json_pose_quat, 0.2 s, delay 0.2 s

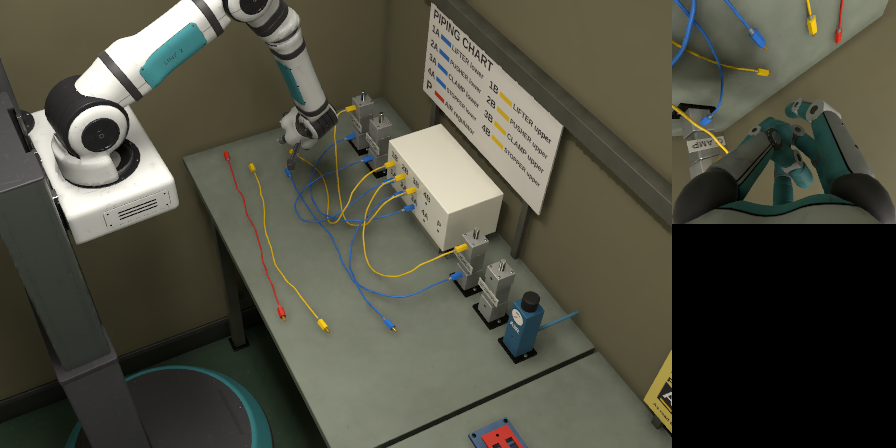R 564 223 142, 8 71 -70, 8 69 72, 24, tips 0 32 90, 16 -5 147, -3 -11 124, 8 -14 107, -16 -6 147. Base. Camera -77 -1137 1398, 34 60 -73, 87 -49 0
{"arm": {"position": [0.564, 0.223, 0.142], "rotation": [0.023, 0.051, 0.920, 0.387], "gripper": 0.024, "thumb": [0.000, 0.032, 0.090], "index": [0.016, -0.005, 0.147], "middle": [-0.003, -0.011, 0.124], "ring": [0.008, -0.014, 0.107], "little": [-0.016, -0.006, 0.147]}, "base": [0.000, 0.000, 0.000]}

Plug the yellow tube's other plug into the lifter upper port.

{"arm": {"position": [0.568, 0.256, 0.104], "rotation": [-0.039, -0.089, 0.916, 0.390], "gripper": 0.030, "thumb": [0.000, 0.028, 0.100], "index": [0.015, -0.005, 0.147], "middle": [-0.012, -0.016, 0.111], "ring": [0.012, -0.016, 0.094]}}
